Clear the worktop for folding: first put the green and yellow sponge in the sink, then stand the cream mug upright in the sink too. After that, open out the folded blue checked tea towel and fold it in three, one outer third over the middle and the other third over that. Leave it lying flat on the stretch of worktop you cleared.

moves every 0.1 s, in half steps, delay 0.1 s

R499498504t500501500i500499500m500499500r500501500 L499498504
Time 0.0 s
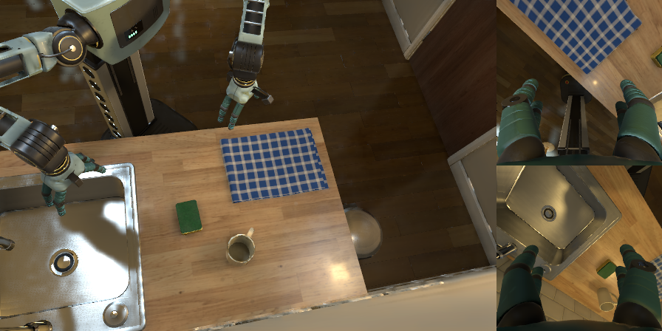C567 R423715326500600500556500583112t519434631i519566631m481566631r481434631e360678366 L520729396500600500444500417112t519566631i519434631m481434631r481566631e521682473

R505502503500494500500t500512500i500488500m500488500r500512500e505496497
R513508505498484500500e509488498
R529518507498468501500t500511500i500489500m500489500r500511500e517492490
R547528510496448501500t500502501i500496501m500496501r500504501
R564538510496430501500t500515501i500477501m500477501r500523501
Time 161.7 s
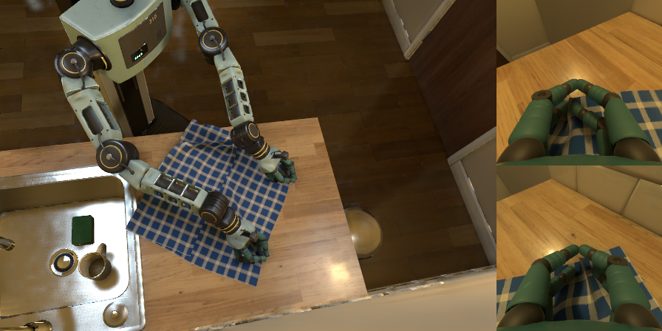C567 R542776299566560455443500418000t519493632i519507632m481527631r481487631e437743358 L565775359571560462454498411000t519502631i519493632m481478629r481493626e500732452

Rt500507499i500494499r500506499
Rr500506500
Ri500493498r500506500
Rr500506500
Rr500507499
R498504501r500508499
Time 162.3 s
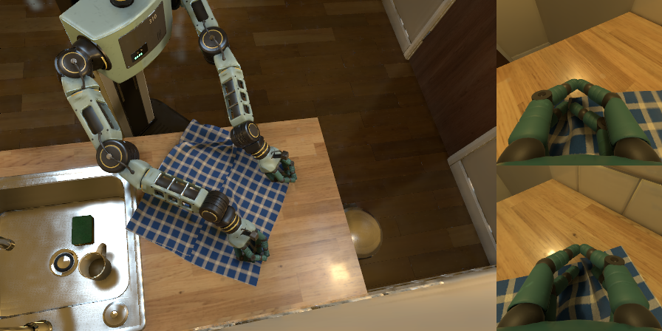C567 R542776299566560455443501418000t519495633i519507634m481527631r481493632e437743358 L565775359571560462454498411000t519502631i519493632m481478629r481493626e500732452

Rt500510495i500483492m500490497r500512494
Rt500520488i500469480m500473490r500525484
R498502501t500530480i500457466m500461480r500535471
Rt500532476i500454458m500463477r500532469
Rm500464478r500532471
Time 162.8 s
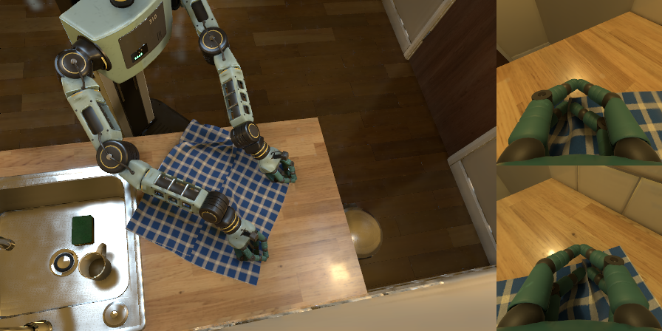C567 R542777299566560455443500418000t519497632i519506633m481517629r481503628e437743358 L565775359571560462454498411000t519502631i519493632m481478629r481493626e500732452

Rt500531477
hold
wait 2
R499490506499498498500 L499488506499502498500
R496478507496498493500 L498478510496506493500
R496458507493498488500 L497464512493510486500
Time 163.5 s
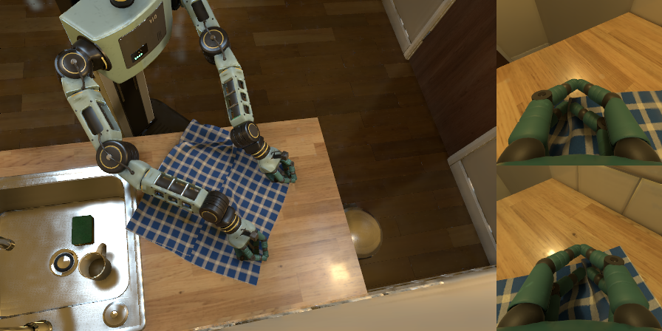C567 R542776299566560455444500417000t519498631i519506633m481517628r481503628e437743358 L565774359571559462454498411000t519502631i519493632m481478629r481493626e500732452

R498442508489496485500 L499452514490514481500
R507430506488496483500 L504440509489518479500
R514424501486496480500 L513432505485522478500
R524420496486496480500 L523428499483524477500
R531420493486494480500 L533428498483524477500
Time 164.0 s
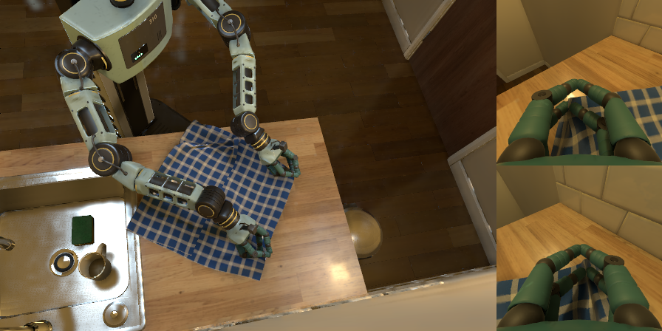C567 R543763299574548452446500416000t519498631i519506633m481517628r481503628e432743356 L566763360573545449444499417000t519502631i519493632m481478629r481493626e514723461

R537426493487494478500 L538432495483520477500
R539432491485496476500 L541436494483518477500
R542440490483496475500 L543442492483516479500
R544446488483496475500 L543448492482516481500
R537456491487496478500 L538458495483512484500
